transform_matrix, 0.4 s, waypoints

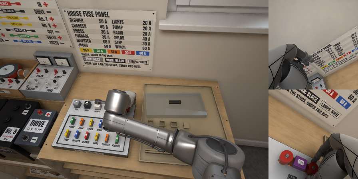R 694 -120 55, -1 0 -100, 96 -28 -1, 17, tips 15 28 134, 16 75 135, 7 47 77, -11 43 68. L 688 71 619, 0 0 -100, -100 0 0, 104, tips 9 10 133, 25 -112 135, 7 -113 135, -11 -113 131. Base. Camera 257 -187 711, 65 4 -76, 2 -100 -3
right matrix: 0.284 0.959 -0.010 0.694 0.959 -0.284 0.002 -0.120 -0.001 -0.010 -1.000 0.055; gripper: 0.017; thumb: 0.015 0.028 0.134; index: 0.016 0.075 0.135; middle: 0.007 0.047 0.077; ring: -0.011 0.043 0.068
left matrix: 0.000 -1.000 -0.002 0.688 -1.000 0.000 0.000 0.071 0.000 0.002 -1.000 0.619; gripper: 0.104; thumb: 0.009 0.010 0.133; index: 0.025 -0.112 0.135; middle: 0.007 -0.113 0.135; ring: -0.011 -0.113 0.131
base: 0.000 0.000 0.000

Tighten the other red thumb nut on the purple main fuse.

right matrix: -0.415 0.910 -0.009 0.694 0.910 0.415 0.009 -0.122 0.012 -0.004 -1.000 0.059; gripper: 0.018; index: 0.017 0.075 0.135; middle: 0.007 0.047 0.078; ring: -0.011 0.043 0.070
left matrix: 0.000 -1.000 -0.001 0.688 -1.000 0.000 0.001 0.070 -0.001 0.001 -1.000 0.619
base: 0.000 0.000 -0.001
